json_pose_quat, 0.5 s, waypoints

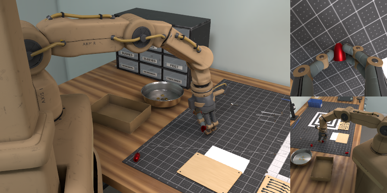R 228 -429 19, 6 -17 -98, -96 -28 -1, 14, tips 0 -14 122, 10 12 123, -10 16 123. Camera -516 -147 536, 87 -12 -47, -14 -99 -1
{"arm": {"position": [0.228, -0.429, 0.019], "rotation": [0.051, 0.797, -0.597, 0.074], "gripper": 0.014, "thumb": [0.000, -0.014, 0.122], "index": [0.010, 0.012, 0.123], "middle": [-0.010, 0.016, 0.123]}}

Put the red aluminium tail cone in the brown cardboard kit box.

{"arm": {"position": [0.235, -0.413, 0.054], "rotation": [0.051, 0.800, -0.594, 0.075], "gripper": 0.000, "thumb": [0.000, -0.005, 0.118], "index": [0.010, 0.006, 0.121], "middle": [-0.010, 0.010, 0.121]}}
